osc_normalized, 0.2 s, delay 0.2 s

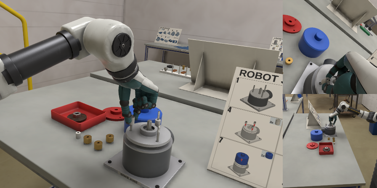R 497 -588 141, 0 0 -100, 100 0 0, 4, tips 16 33 125, 16 59 125, 6 44 72, -10 41 64, -21 40 57. Base. Camera 80 -902 387, 77 54 -33, 60 -80 8

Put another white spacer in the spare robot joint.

[-0.002, 0.002, -0.028, 0.000, 0.000, 0.000, 1.00, 0.000, 0.000, 0.000, 0.000, 0.000, 0.000, 0.000, 0.000, 0.000, 0.000, 0.000, 0.000, 0.000, 0.000, 0.000, 0.000, 0.000, 0.000]
